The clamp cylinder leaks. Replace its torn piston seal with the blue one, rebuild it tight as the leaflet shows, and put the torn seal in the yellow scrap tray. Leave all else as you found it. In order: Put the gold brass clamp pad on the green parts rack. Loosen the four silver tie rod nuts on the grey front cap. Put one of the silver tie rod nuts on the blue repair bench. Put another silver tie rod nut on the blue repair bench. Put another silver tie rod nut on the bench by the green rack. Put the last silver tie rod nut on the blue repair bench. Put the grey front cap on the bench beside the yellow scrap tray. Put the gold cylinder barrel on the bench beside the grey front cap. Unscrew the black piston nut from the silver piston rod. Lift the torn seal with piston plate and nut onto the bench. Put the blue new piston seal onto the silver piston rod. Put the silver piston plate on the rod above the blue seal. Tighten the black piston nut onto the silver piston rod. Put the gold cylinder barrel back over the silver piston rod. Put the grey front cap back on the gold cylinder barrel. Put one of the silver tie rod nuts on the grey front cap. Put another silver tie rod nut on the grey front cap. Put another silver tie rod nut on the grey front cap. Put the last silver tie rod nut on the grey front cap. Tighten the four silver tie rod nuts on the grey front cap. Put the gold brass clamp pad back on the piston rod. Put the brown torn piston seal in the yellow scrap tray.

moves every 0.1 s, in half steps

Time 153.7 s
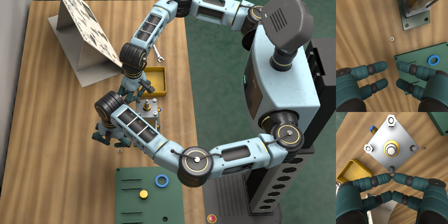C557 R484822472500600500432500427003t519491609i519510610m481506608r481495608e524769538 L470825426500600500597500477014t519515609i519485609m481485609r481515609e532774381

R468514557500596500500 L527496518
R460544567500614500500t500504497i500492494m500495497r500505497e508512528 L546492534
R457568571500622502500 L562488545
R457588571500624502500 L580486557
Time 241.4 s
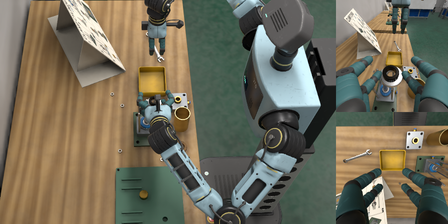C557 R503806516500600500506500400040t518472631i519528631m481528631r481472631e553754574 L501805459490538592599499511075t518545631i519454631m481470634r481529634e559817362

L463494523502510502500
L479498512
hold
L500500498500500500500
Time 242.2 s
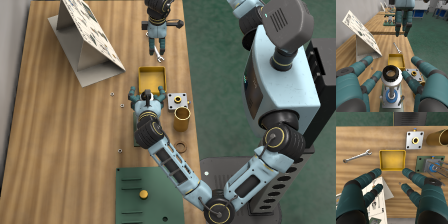C557 R503806516500600500506500400040t518472631i519528631m481528631r481472631e553754574 L496805462495537593600500506075t518545631i519454631m481470634r481529634e554816367

L507534497
L505552497
L503574496
L502588498
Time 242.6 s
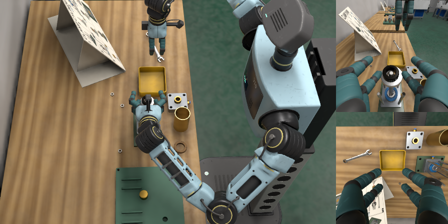C557 R503806516500600500506500400040t518472631i519528631m481528631r481472631e553754574 L497813462495537593600500506075t518545631i519454631m481470634r481529634e557819367

L502596498
L504592501
L504584499
L504570499
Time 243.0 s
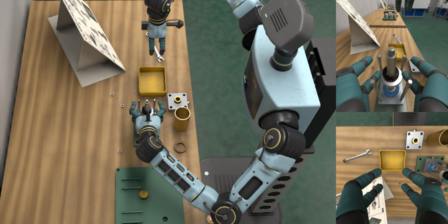C557 R503806516500600500506500400040t518472631i519528631m481528631r481472631e553754574 L497829462495537593600500506075t518545631i519454631m481470634r481529634e562824368

L502554498
L502538498
L504528499
L504522499
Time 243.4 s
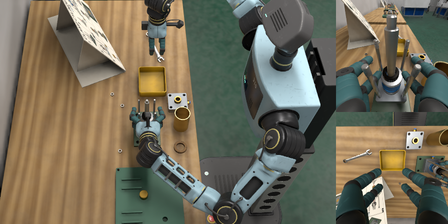C557 R503806516500600500506500400040t518472631i519528631m481528631r481472631e553754574 L497837462495537593600500506075t518545631i519454631m481470634r481529634e564826369

L502520498
L502518498
L502516498
L504514501
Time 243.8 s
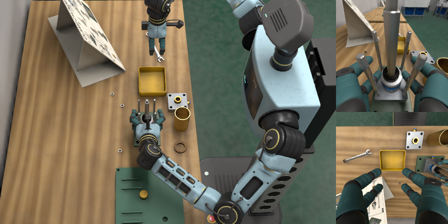C557 R503806516500600500506500400040t518472631i519528631m481528631r481472631e553754574 L497840462495537593600500506075t518545631i519454631m481470634r481529634e564827370

L504512501
L504510501
L502506498
hold
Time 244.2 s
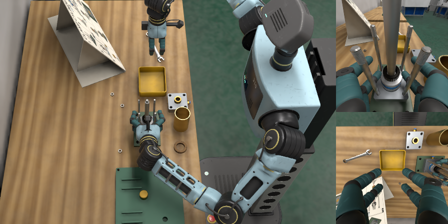C557 R503806516500600500506500400040t518472631i519528631m481528631r481472631e553754574 L497842462495537593600500506075t518545631i519454631m481470634r481528634e565827370

hold
R499496484t500505500i500495500m500495500r500505500 Lm500510498r500491498
R495496464 L502500498500498500500m500503500r500497500
R489492434t500505500m500495500r500505500 L502500498500500500500t500501500i500499500m500499500r500501500
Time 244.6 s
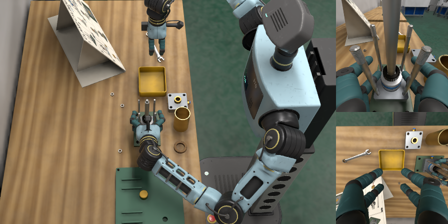C557 R503805514500600500506500400033t518475631i519525631m481525631r481475631e551754573 L497842462494537593600500506075t518545631i519454631m481469634r481529634e565827370

R484492411t500504500i500496500m500495500r500505500 Lt500504500i500496500m500497500r500503500
R478490389t500504499i500495499m500495499r500505499 Lt500506500i500494500m500495499r500505499
R477492375t500511496i500484495m500484494r500516494 L503500496t500504500m500485497r500515497
R475494364t500503499i500496499m500495499r500505499 L503498484t500499500i500500499m500485497r500517497
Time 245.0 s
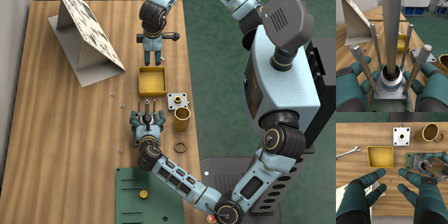C557 R499804497501600501506501400020t518482630i519518630m481517630r481483630e541749561 L497843462495537593600500506084t518550631i519450632m481463633r481535633e565827370

R476498360t500498501i500502501m500503501r500497501e438476385 L504498470t500495500i500505500m500491498r500512498
R476498360 L505498448r500505499
R475502364 L506498432i500504500m500501500r500501500
R479520381i500502501 L506500430r500499500
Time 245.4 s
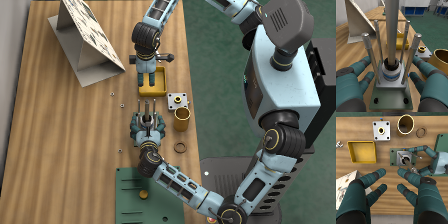C557 R494804474501600501506501400022t518481631i519519630m481519630r481481630e531745540 L497842454494537593600500506075t518546631i519454631m481454631r481546631e567826367

R482540407 L506500442m500501500
R489558443 L505500466500500500500
R495562474
R501552496
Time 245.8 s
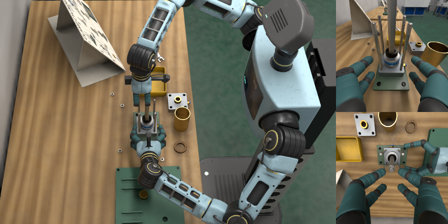C557 R492812461501600501506501400024t518480631i519520631m481520631r481481631e527749529 L498843446494537593600500506074t518545631i519455631m481455632r481545631e570825363

R501536504
hold
L502498500
R502500500 L502498500
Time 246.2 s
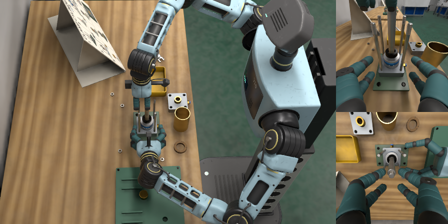C557 R492817461500600500506500400024t518480631i519520631m481520631r481480631e526751529 L498843447494537593600500506074t518545631i519455631m481455632r481545631e570825363

hold
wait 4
R501500504 L502500502
hold
hold
